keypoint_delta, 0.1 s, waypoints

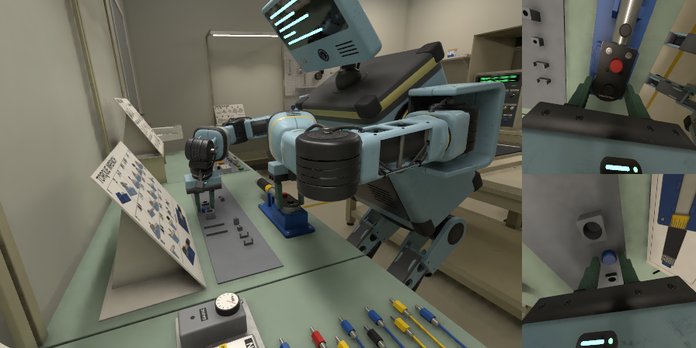R -208 352 830, -8 97 22, -94 0 -34, 34. L 68 298 704, 0 100 -1, 94 0 33, 56. Base. Camera 368, -2 28 96, 100 6 0

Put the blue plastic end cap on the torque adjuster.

R500499501469502486532501509 L501500499489500499509500505 B500500500
